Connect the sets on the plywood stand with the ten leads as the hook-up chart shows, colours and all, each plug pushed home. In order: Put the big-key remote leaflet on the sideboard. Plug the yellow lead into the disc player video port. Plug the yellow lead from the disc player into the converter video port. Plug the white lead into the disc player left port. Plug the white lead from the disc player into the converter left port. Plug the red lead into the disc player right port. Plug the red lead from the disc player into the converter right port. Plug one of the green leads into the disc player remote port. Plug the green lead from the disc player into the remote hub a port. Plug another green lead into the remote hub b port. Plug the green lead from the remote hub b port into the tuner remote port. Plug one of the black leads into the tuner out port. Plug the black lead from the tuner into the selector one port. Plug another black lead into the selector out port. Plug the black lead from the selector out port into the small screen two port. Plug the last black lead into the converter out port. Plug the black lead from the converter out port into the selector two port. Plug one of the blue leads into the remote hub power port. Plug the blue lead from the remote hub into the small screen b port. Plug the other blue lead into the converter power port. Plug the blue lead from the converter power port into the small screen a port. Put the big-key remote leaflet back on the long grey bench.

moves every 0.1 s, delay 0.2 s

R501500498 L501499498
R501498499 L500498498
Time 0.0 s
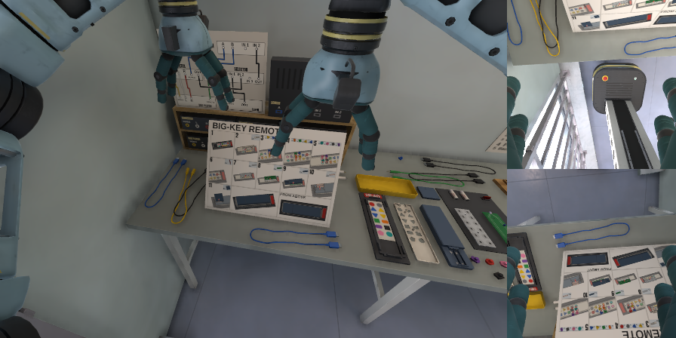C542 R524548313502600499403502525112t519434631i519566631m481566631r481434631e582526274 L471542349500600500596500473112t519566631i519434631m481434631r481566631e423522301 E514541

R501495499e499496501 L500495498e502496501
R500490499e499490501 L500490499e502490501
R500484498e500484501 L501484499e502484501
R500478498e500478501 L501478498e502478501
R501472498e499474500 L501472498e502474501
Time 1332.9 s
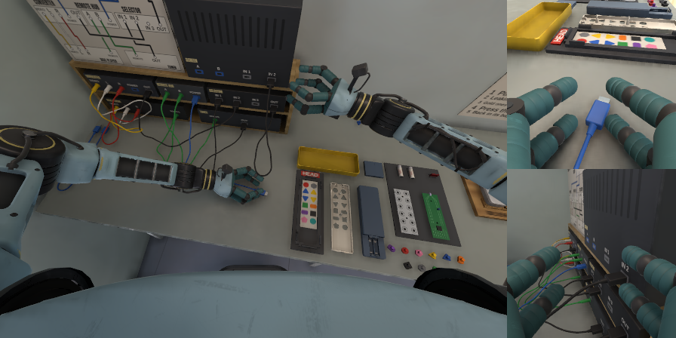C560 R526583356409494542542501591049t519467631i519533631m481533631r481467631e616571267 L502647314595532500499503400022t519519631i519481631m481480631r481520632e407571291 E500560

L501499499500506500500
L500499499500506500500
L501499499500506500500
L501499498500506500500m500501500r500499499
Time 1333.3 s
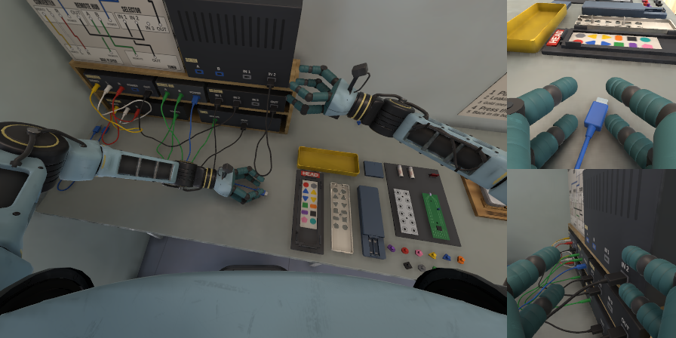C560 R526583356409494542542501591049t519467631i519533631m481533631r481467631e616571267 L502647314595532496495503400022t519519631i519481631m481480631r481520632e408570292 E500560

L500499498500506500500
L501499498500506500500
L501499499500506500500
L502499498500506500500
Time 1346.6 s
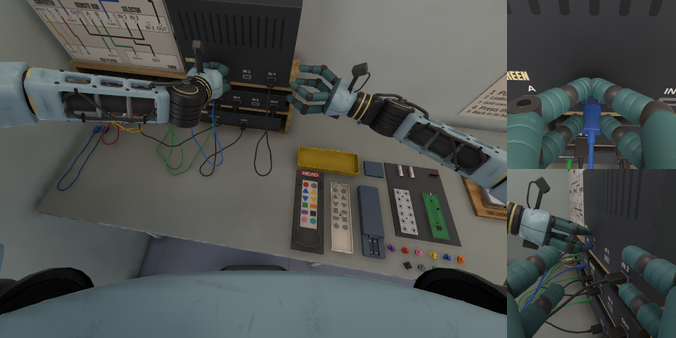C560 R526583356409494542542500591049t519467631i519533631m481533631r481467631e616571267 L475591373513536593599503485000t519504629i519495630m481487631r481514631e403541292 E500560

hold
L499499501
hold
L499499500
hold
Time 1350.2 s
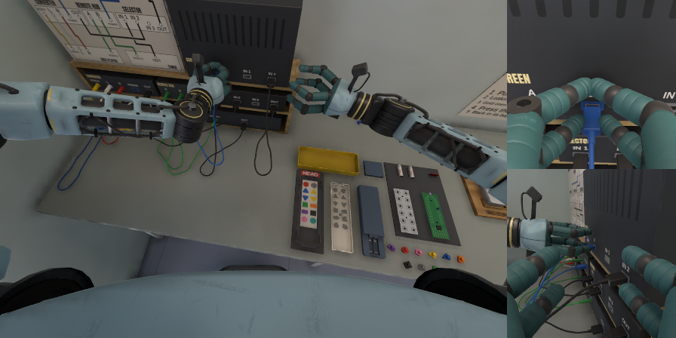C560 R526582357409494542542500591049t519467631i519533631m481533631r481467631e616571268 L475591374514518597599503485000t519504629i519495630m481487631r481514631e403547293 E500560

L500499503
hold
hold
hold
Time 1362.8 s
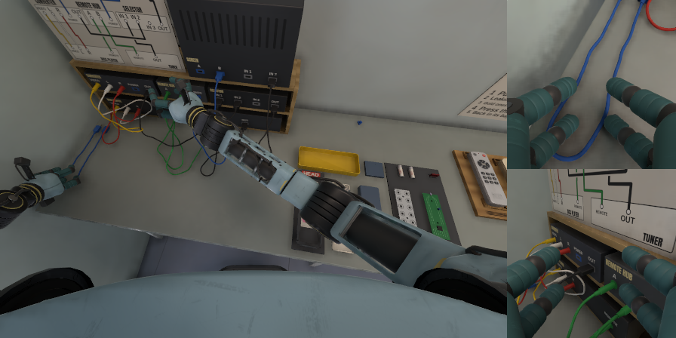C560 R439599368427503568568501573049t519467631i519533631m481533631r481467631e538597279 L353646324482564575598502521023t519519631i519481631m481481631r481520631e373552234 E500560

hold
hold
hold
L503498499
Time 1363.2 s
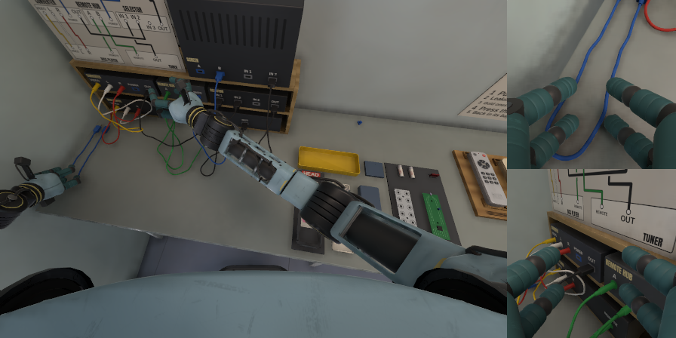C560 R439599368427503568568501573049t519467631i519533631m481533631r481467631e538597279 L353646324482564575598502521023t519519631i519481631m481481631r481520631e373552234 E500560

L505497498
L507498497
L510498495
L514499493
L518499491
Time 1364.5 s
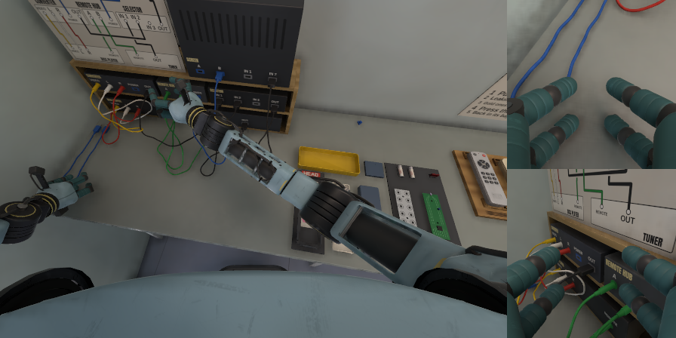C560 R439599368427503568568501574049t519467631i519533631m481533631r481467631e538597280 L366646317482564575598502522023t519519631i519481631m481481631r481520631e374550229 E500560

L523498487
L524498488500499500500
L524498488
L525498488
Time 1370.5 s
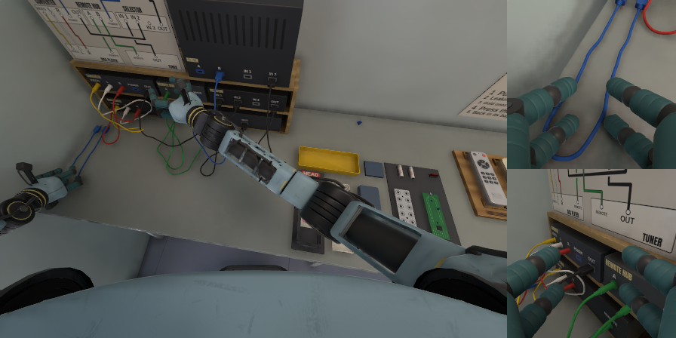C560 R439599368427503568568501573049t519467631i519533631m481533631r481467631e538597280 L353647324481558579598502522023t519519631i519481631m481481631r481520631e373553237 E500560

Lr500499500
hold
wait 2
L502499498
L505499497
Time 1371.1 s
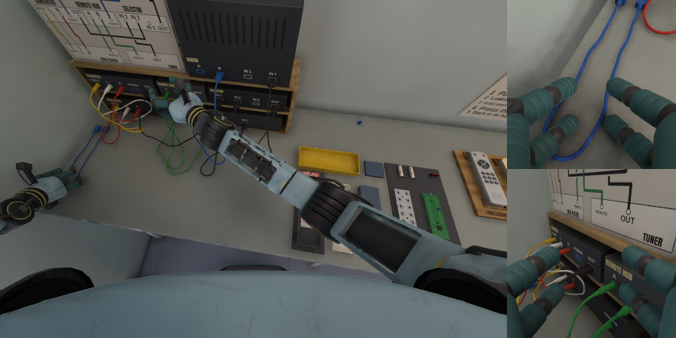C560 R439599368427503568568501573049t519467631i519533631m481533631r481467631e538597280 L353647324481559579598502522023t519519631i519481631m481481631r481519631e373553236 E500560

L508498495m500499501
L512499494
L515499493
L517499492
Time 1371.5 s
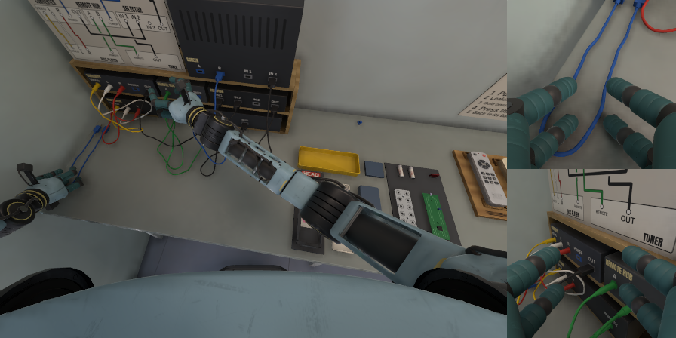C560 R439599368427503568568501573049t519467631i519533631m481533631r481467631e538597279 L355647323481559579597502522023t519519631i519481631m481480631r481519631e373552236 E500560

L517499491499501500500
L518499491m500502499
L518499491
L517499492
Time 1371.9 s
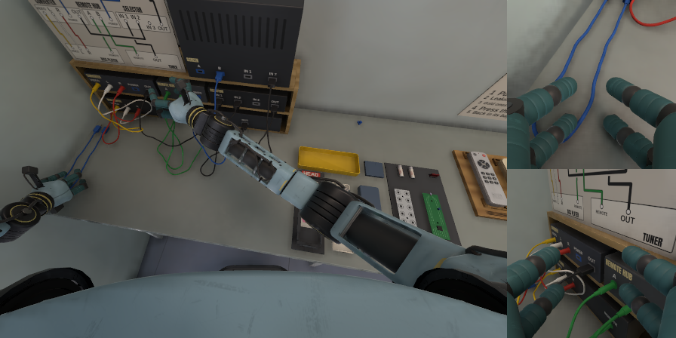C560 R439599368427503568568501573049t519467631i519533631m481533631r481467631e538597280 L359647321481559579598502522023t519519631i519481631m481479632r481519631e373551234 E500560

L514499493
L511499495
L507499496
hold
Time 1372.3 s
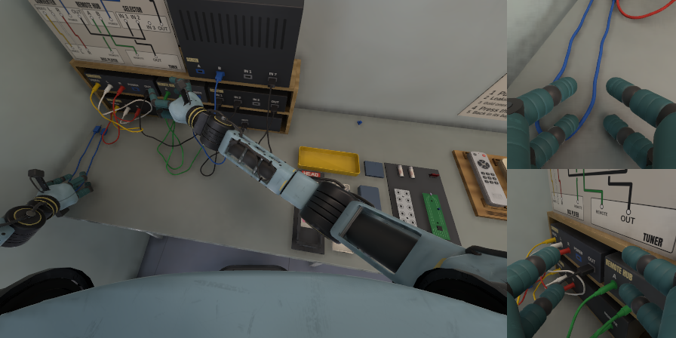C560 R439599368427503568568501574049t519467631i519533631m481533631r481467631e538597280 L365647319481559578598502521023t519519631i519481631m481481631r481519631e373550232 E500560

hold
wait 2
L504499498
L507499496
L512499493
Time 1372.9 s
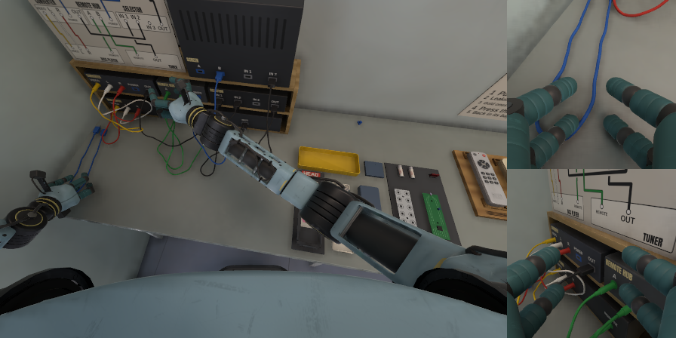C560 R439599368427503568568501573049t519467631i519533631m481533631r481467631e538597280 L365647318481559578598502521023t519519631i519481631m481481631r481519631e373550232 E500560

L517499491
L520499489501499500500
L522499488r500501500
L522499488
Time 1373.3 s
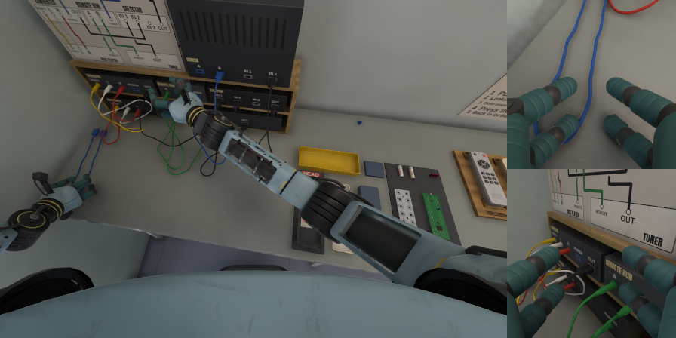C560 R439599368427503568568501573049t519467631i519533631m481533631r481467631e538597280 L369647316481559578598502521023t519519631i519481631m481481631r481519631e373550231 E500560

L522499488
L522499489
L522500489
L522500489500499500500
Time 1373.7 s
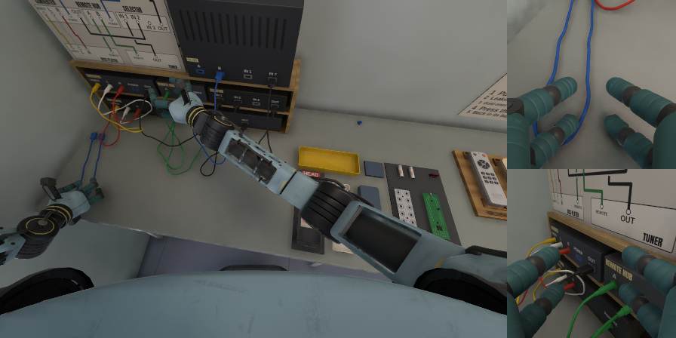C560 R439599368427503568568501573049t519467631i519533631m481533631r481467631e538597280 L375647313481559579597502522023t519519631i519481631m481481631r481519631e373549230 E500560

L522499489
L523500489
L523500489500499500500
L523499489
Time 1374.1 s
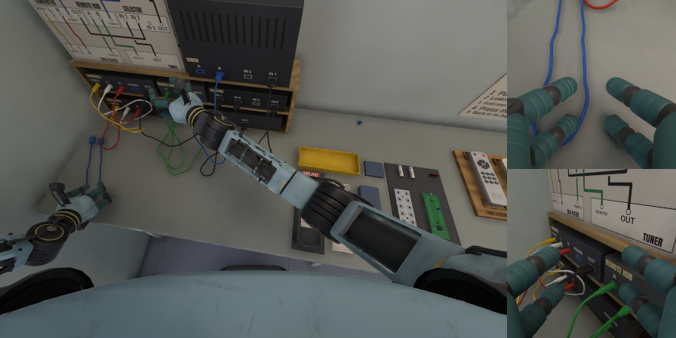C560 R439599368427503568568501573049t519467631i519533631m481533631r481467631e538597280 L382647310480559579597502523023t519519631i519481631m481481631r481519631e373549230 E500560

L523500489500499500500
L523500490500499500500
L523500490
L522499490500499500500
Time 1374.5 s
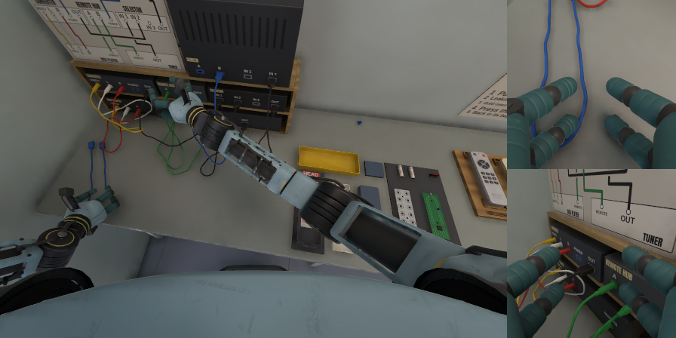C560 R439599368427503568568501573049t519467631i519533631m481533631r481467631e538597280 L389647307479559578597502524023t519519631i519481631m481481631r481519631e373550231 E500560

L520500491
L518499492500499500500
L515500494500499500500
L512500495
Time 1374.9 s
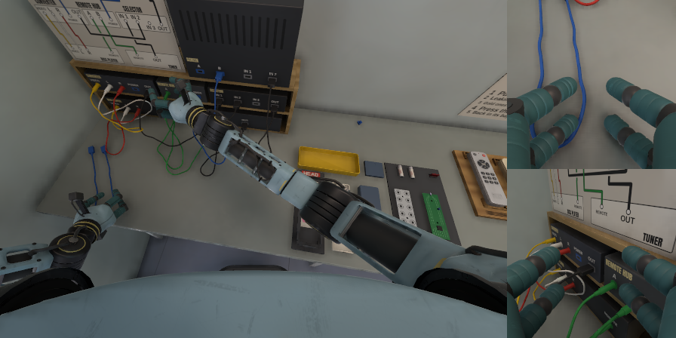C560 R439599368427503568568501573049t519467631i519533631m481533631r481467631e538597280 L395647304478559578597503525023t519519631i519481631m481480631r481519631e373551233 E500560

L508499496m500501500
L505499497
Lm500502500
hold
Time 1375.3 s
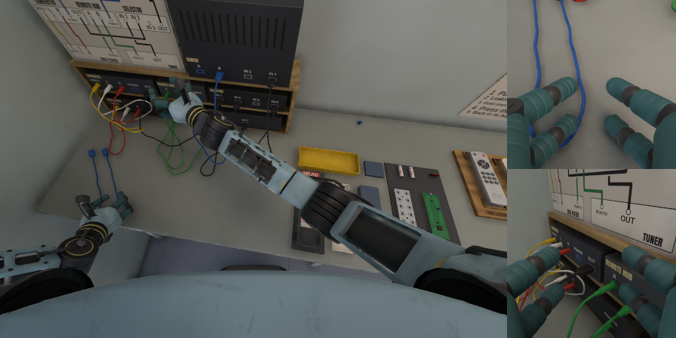C560 R439599368427503568568501573049t519467631i519533631m481533631r481467631e538597280 L399647302477559578596503526023t519519631i519481631m481480631r481519631e373552234 E500560

hold
hold
hold
L500491501
L498484504501499500500m500499500
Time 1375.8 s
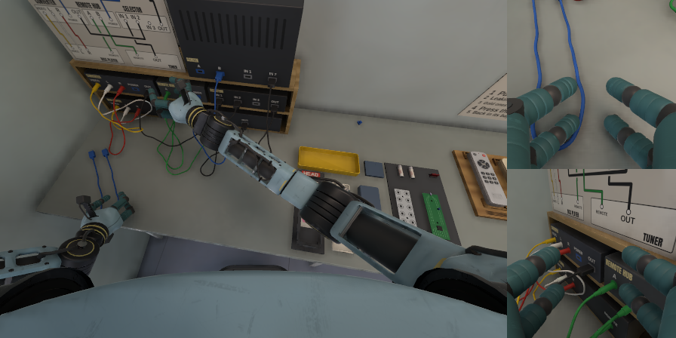C560 R439599368427503568568501573049t519467631i519533631m481533631r481467631e538597280 L400647302477559578597503526023t519519631i519481631m481482631r481519631e373552234 E500560

L493479510503497501500m500499500
L489479517506495502500
L484483526509493503500
L480486534511492504500
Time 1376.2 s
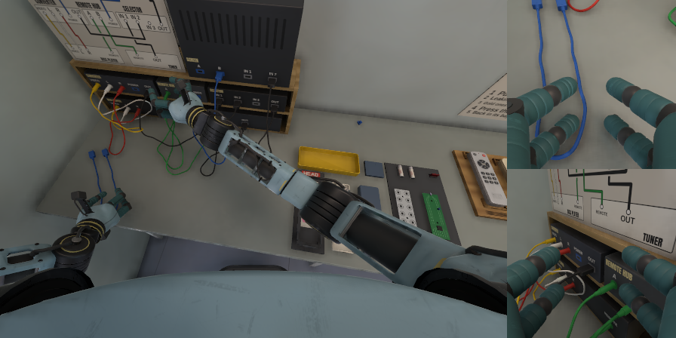C560 R439599368427503568568501574049t519467631i519533631m481533631r481467631e538597280 L398643304476557578596502528023t519519631i519481631m481481631r481519631e373550232 E500560

L477490541512491504500
L476493543511491504500
L476495543510492504500
L477497542508494503500
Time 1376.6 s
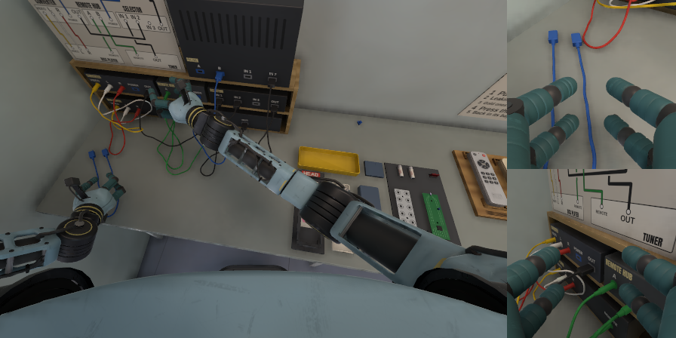C560 R439599368427503568568501573049t519467631i519533631m481533631r481467631e538597280 L391639315467547582593502536023t519519631i519481631m481481631r481519631e373552235 E500560

L477498541507494503500
L477500540506495503500
L477502540506495503500
L478504539506495503500
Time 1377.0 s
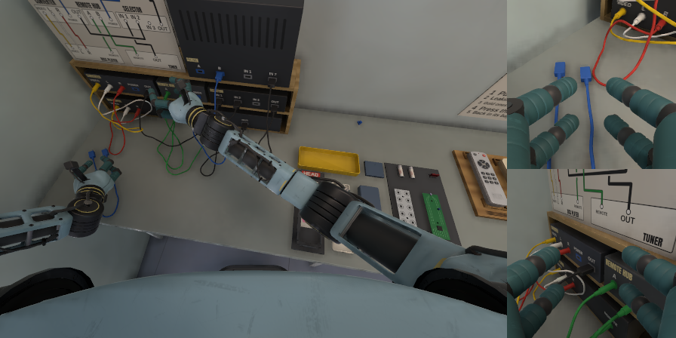C560 R439599368427503568568501573049t519467631i519533631m481533631r481467631e538597279 L382638331459538583590502544023t519519631i519481631m481481631r481519631e374558245 E500560

L481505533505496503500
L485505525504497502500
L491504515
hold
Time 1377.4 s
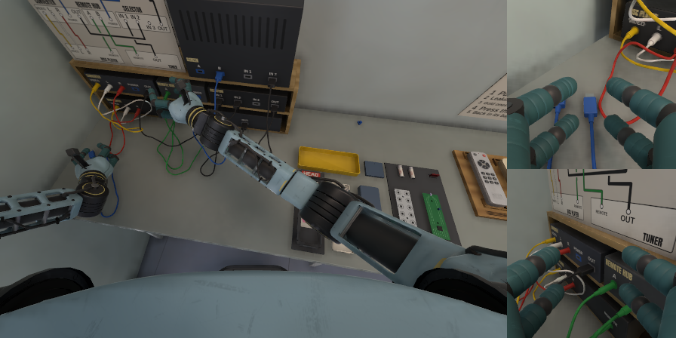C560 R439599368427503568568501573049t519467631i519533631m481533631r481467631e538597279 L376639341454532583588502548023t519519631i519481631m481481631r481519631e376561251 E500560

hold
hold
hold
hold
L501501497500499500500
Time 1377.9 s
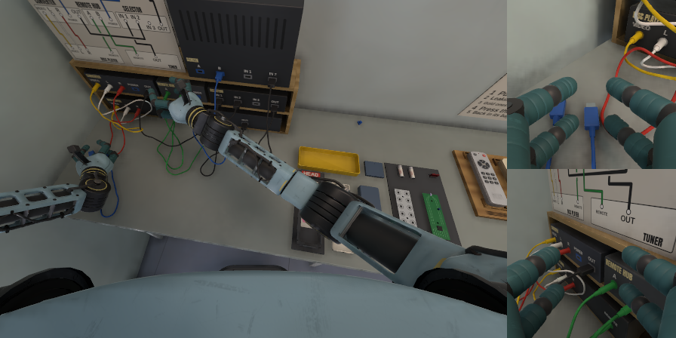C560 R439599368427503568568501573049t519467631i519533631m481533631r481467631e538597279 L374640344453531583587502548023t519519631i519481631m481481631r481519631e377563254 E500560

L502502495
L502504494499498500500e502500505
L502505494499498500500
L502506495499497500500
L502507495
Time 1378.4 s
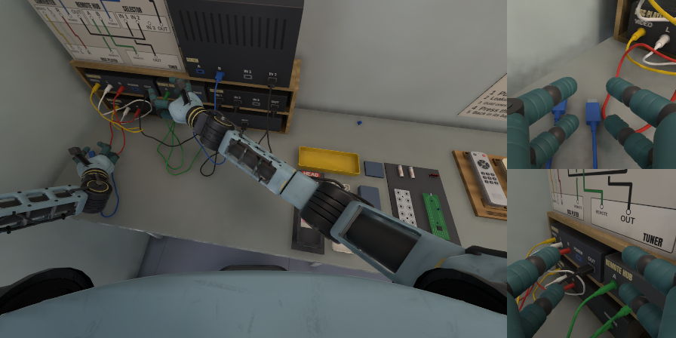C560 R439599368427503568568501573049t519467631i519533631m481533631r481467631e538597279 L374642343452531582587502550023t519519631i519481631m481481631r481519631e378564254 E500560

L502507497499498500500
L502507498
L501506499
L501506499500499500500
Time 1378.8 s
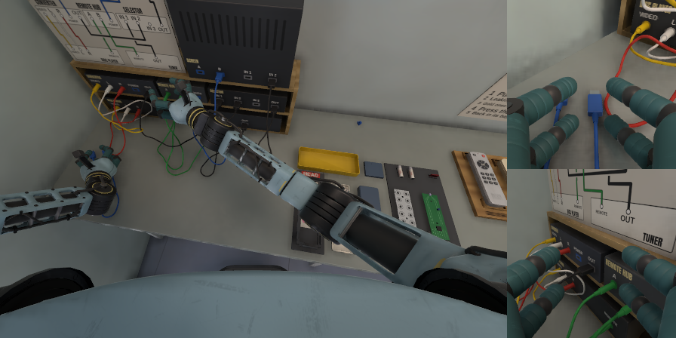C560 R439600368427503568568501573049t519467631i519533631m481533631r481467631e538597279 L375645342450532581586502552023t519519631i519481631m481481631r481519631e379565256 E500560

L500505500
L500503500
hold
hold
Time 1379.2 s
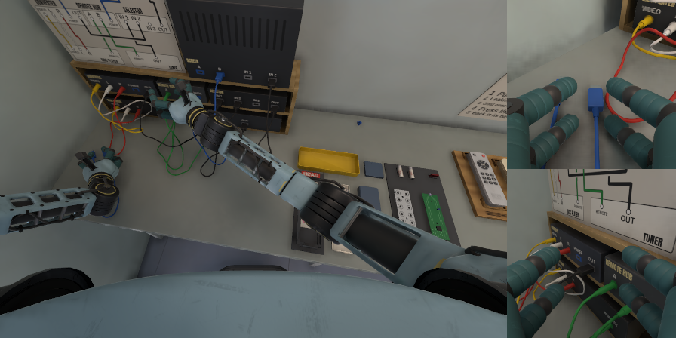C560 R439600368427503568568501573049t519467631i519533631m481533631r481467631e538597279 L374647342450532580585502552023t519519631i519481631m481481631r481519631e379566257 E500560

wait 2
L501500500
L501500502
L501501504
L500501505
L500501506
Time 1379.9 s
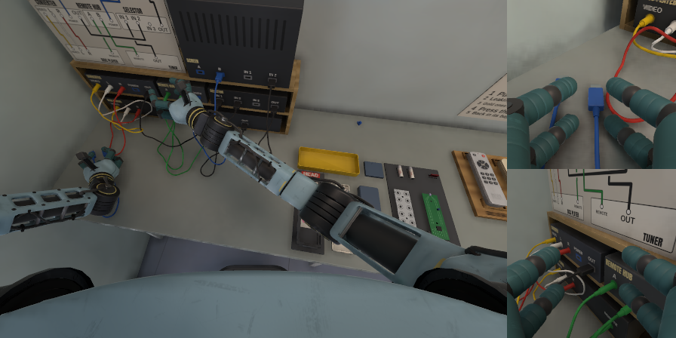C560 R439600368427503568568501573049t519467631i519533631m481533631r481467631e538597279 L374647343450532580585502552023t519519631i519481631m481481631r481519631e380567258 E500560

L499500506
L499500506
L499500506
L499500506
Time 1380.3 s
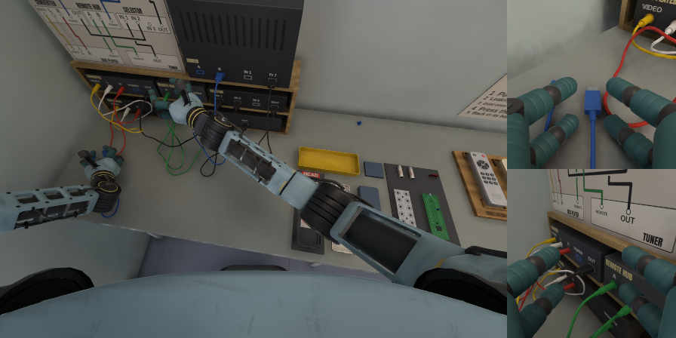C560 R439600368427503568568501573049t519467631i519533631m481533631r481467631e538597279 L374648345450532580585502552023t519519631i519481631m481481631r481519631e380567259 E500560

L499500506
L498499506
L497499506
L497499506
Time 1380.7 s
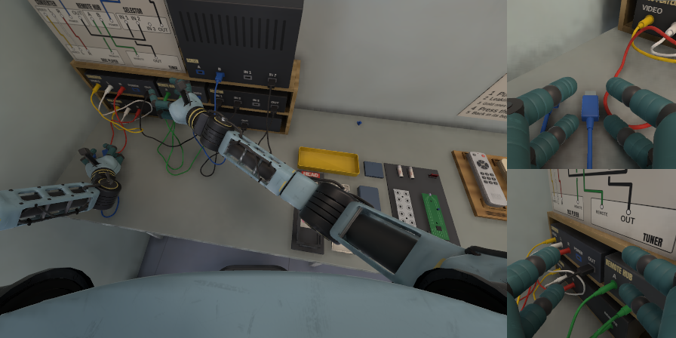C560 R439600368427503568568501573049t519467631i519533631m481533631r481467631e537597279 L373648347450532580585502552023t519519631i519481631m481481631r481519631e381568261 E500560

L497499504
L498499503r500500501
hold
L500499501m500499500
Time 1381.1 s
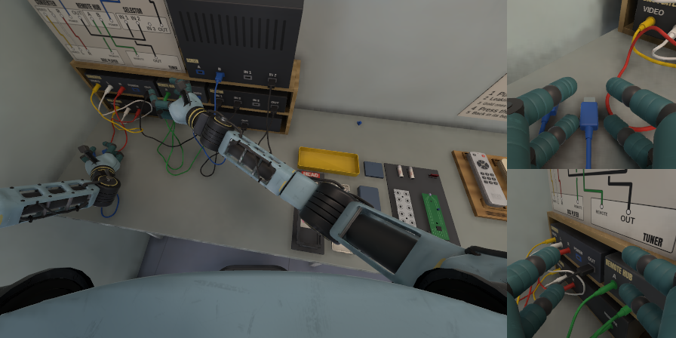C560 R439600368427503568568501573049t519467631i519533631m481533631r481467631e537597279 L372648349450532580585502552023t519519631i519481631m481481631r481519631e381568261 E500560

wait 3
L500500499
hold
L499500499r500501500
L500501499t500499500i500501500m500501500r500498499
Lt500495500i500505500m500505500r500494499
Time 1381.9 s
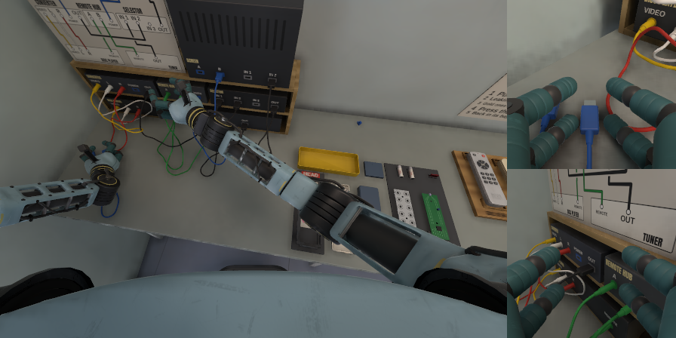C560 R439600368427503568568501573049t519467631i519533631m481533631r481467631e537597279 L372648350450532580585502552023t519519631i519481631m481481631r481519632e381568261 E500560

hold
Lt500495500i500505500m500505500
Lt500495500i500505500m500505500r500495500
Lt500495500i500505500m500506500r500495500
Lt500495500i500505500m500504499r500499500
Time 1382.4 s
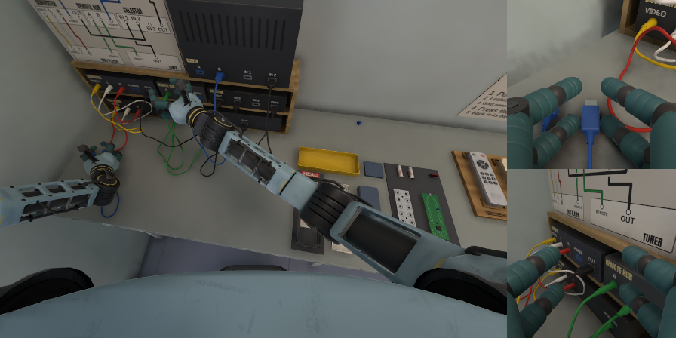C560 R439600368427503568568501573049t519467631i519533631m481533631r481467631e537597279 L371648350449532580585503553013t519515631i519485631m481483631r481515631e381568262 E500560

Lt500495500i500505500m500502499r500500499
Lt500495500i500505500
Lt500496500i500505500
Lt500499499i500502499m500504499r500497499
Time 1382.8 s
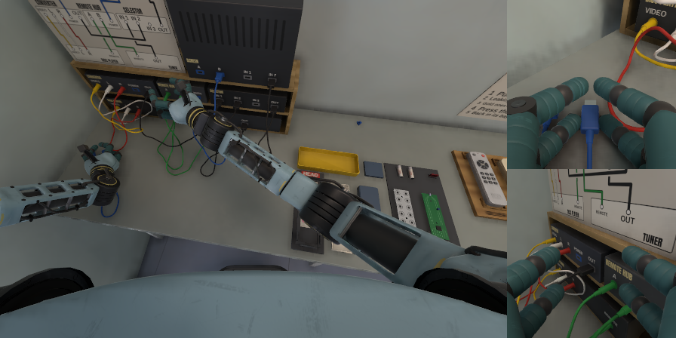C560 R439600368427503568568501573049t519467631i519533631m481533631r481467631e537597279 L371648350449532580585503553002t519508631i519491631m481483632r481514631e381568262 E500560

Lt500495497i500508496m500511496r500491497
L501500500t500491495i500514492m500518493r500484494
Lt500488494i500517490m500522490r500480491
Lm500521491
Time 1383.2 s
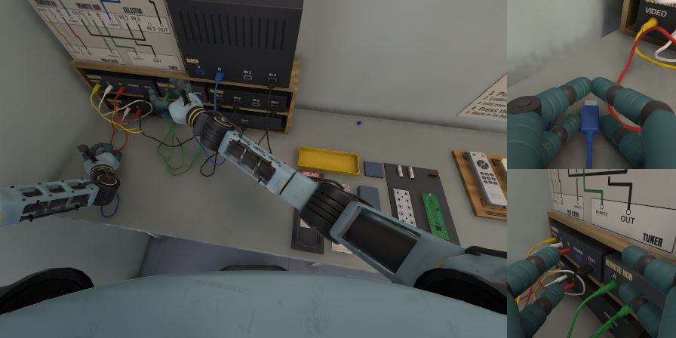C560 R439600368427503568568501573049t519467631i519533631m481533631r481467631e537597279 L371648350449532580585503553000t519506631i519494631m481484631r481513631e381568262 E500560

Li500516491r500482492
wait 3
L501498499t500487493i500520489m500524488r500479489
L501496499t500480488i500529480m500534480r500469481
L502492499501501500500t500480487i500530479m500535479r500468480
L504486497502501501500r500468479
L506479497503503502500
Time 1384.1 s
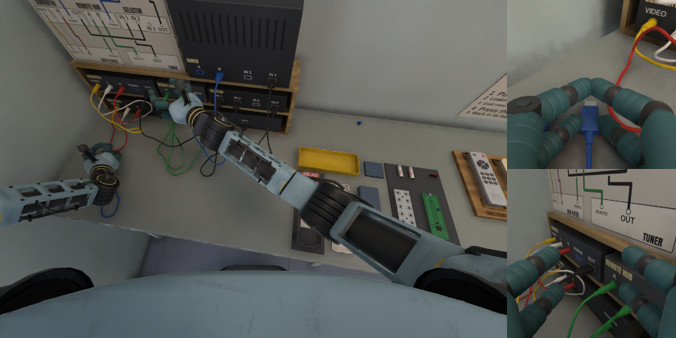C560 R439600368427503568568501573049t519467631i519533631m481533631r481467631e538597279 L372648349450532580585502552000t519504630i519495630m481485631r481512630e381568261 E500560

L508474497504504502500i500530478
L511470496506507503500
L514466494508509503500
L519464492509511504500
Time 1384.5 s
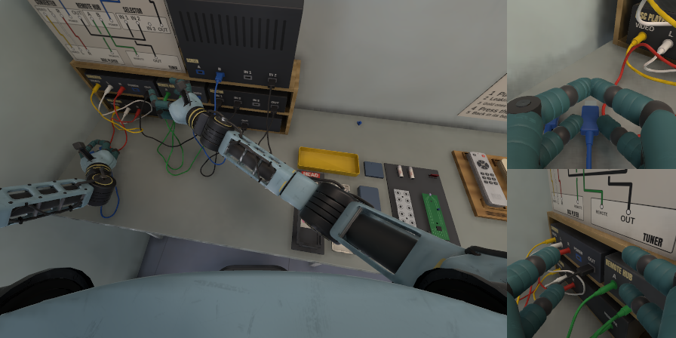C560 R439600368427503568568501574049t519467631i519533631m481533631r481467631e538597279 L373642349452529583587502550000t519504629i519494630m481485631r481512630e380566259 E500560

L523463492509512504500
L526462493509513504500
L529461494509514504500
L533459495508514503500
